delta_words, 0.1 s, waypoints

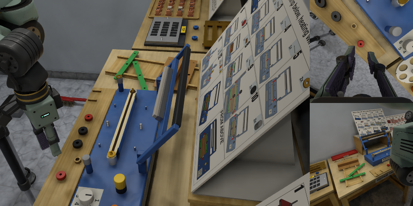R -258 527 490, 0 100 0, 61 0 -79, 26. Base. Camera 660, -2 64 77, 100 4 0

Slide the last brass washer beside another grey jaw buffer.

R right 68 up 13 away 3 cw 24 B500501500
